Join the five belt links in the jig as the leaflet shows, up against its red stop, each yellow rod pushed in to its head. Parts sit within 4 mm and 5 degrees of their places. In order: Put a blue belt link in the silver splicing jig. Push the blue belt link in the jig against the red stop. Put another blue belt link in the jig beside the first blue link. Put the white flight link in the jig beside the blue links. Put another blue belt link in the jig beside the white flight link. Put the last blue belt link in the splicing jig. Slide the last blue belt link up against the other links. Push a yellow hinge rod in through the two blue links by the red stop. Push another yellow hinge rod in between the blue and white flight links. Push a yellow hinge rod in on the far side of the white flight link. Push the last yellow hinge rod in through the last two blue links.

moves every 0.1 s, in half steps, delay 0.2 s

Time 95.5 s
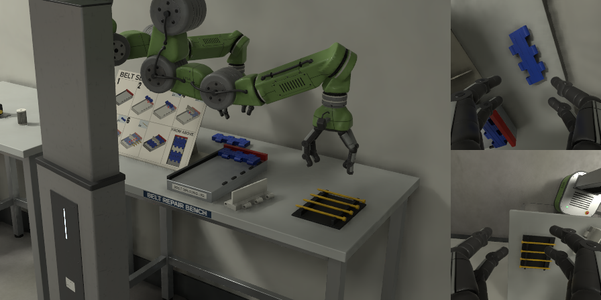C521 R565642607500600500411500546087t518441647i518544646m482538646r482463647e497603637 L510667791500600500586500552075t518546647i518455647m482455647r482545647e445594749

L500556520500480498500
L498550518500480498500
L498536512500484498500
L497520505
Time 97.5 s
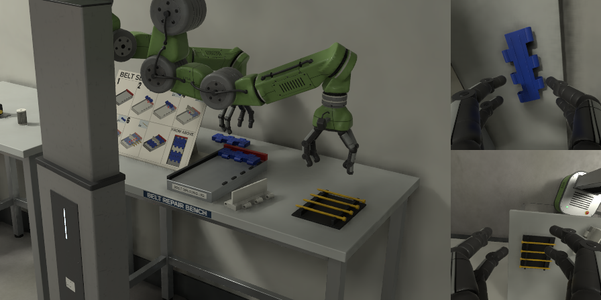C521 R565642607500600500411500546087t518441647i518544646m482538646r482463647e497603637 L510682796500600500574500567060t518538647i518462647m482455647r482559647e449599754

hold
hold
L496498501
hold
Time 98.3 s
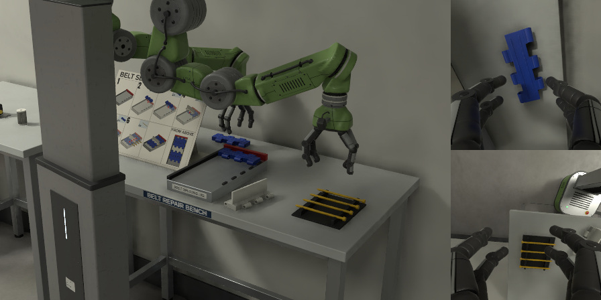C521 R565642607500600500411500546087t518441647i518544646m482538646r482463647e497603637 L510682797500600500574500567060t518538647i518462647m482455647r482559647e449599754

Le509476506
hold
hold
L496518497500498500500
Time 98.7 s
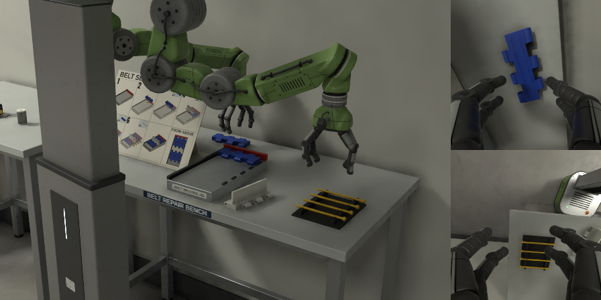C521 R565642607500600500411500546087t518441647i518544646m482538646r482463647e497603637 L510682797500600500574500567060t518538647i518462647m482455647r482559647e450595755

R496498499 L495536495
L495542497
L496538499
L496534499
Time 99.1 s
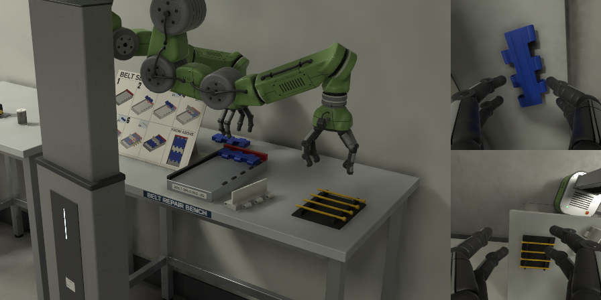C521 R565642607500600500411500546087t518441647i518544646m482538646r482463647e497603637 L510687796500600500573500568060t518538647i518462647m482455647r482559647e450596755

L496530499
L496516499
hold
L498498500
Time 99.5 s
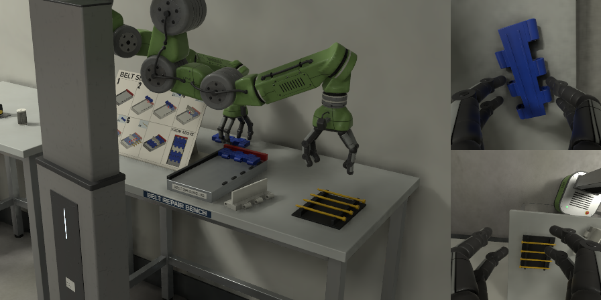C521 R565642607500600500411500546087t518441647i518544646m482538646r482463647e497603637 L510694796499600500573501568060t518538647i518462647m482455647r482559647e452599756

Le486540489
hold
Lt500490500i500508500
Lt500485500i500510502
Li500510502
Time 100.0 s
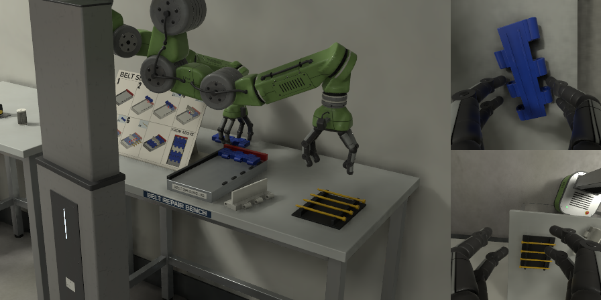C521 R565642607500600500411500546087t518441647i518544646m482538646r482463647e497603637 L510695796500600500573500568059t518538647i518462647m482455647r482559647e452599756

Li500510501
Lt500497500i500513500
Li500513499
Lt500498499i500514498
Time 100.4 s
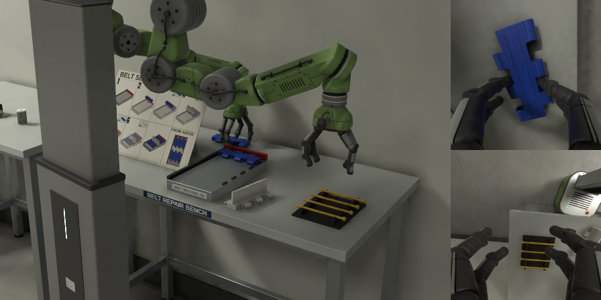C521 R565642607500600500411500546087t518441647i518544646m482538646r482463647e497603637 L510695796500600500573500568034t518524647i518474648m482455647r482559647e452599756

Lt500496498i500515497
Lt500494497
Lt500490496
Lt500487496
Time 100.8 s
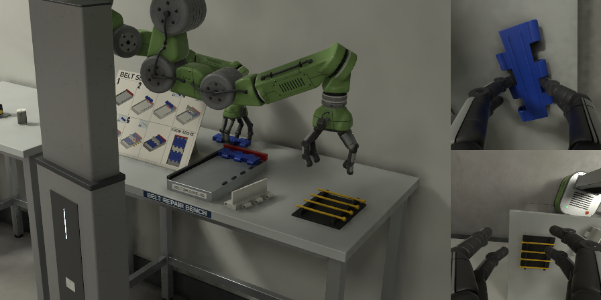C521 R565642607500600500411500546087t518441647i518544646m482538646r482463647e497603637 L510695796500600500573500568031t518526647i518480649m482455647r482559647e452599756

Lt500484496
hold
L496496499
L496478497e491506492
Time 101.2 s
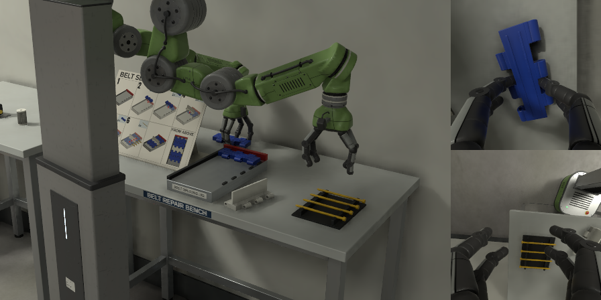C521 R565642607500600500411500546087t518441647i518544646m482538646r482463647e497603637 L510695796500600500573500568030t518524646i518478650m482455647r482559647e452599756

L502460490e485512485
L517456467e491514474
L531460441e501518465
L539464420500502500500e507520457
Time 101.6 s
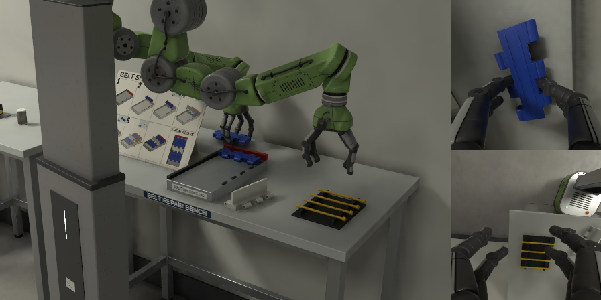C521 R565642607500600500411500546087t518441647i518544646m482538646r482463647e497603637 L511689795500600500573500568030t518521646i518476650m482455647r482559647e450601754

L542462409
L540464400
L532464398498502500500
L521464398498504500500
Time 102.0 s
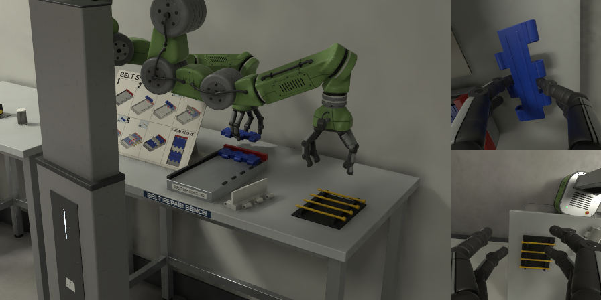C521 R565642607500600500411500546087t518441647i518544646m482538646r482463647e498603636 L520682777501600501574499567030t518521646i518476650m482455647r482559647e450604745

L512464394
L500468392500502502500
L488472393500502502500
L473480394498504500500
